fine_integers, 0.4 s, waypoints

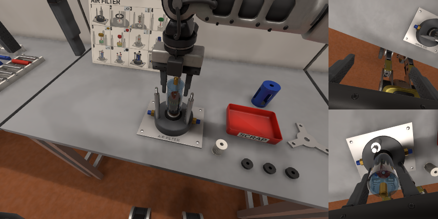R 416 1 157, 0 0 -100, -14 -99 0, 51. L 331 229 314, 0 0 -100, 0 -100 0, 110. Base. Head 5 50. Camera 117 7 423, 64 6 -77, 9 -100 0
41593,116,15677,-31319,2234,-7,5067,33150,22946,31384,31407,-4,-11,11000,0,0,0,861,8733

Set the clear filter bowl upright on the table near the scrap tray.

41891,-534,27698,-31315,2235,-19,4666,33138,22946,31389,31407,-4,-9,11000,-1,-2,-3,861,8712
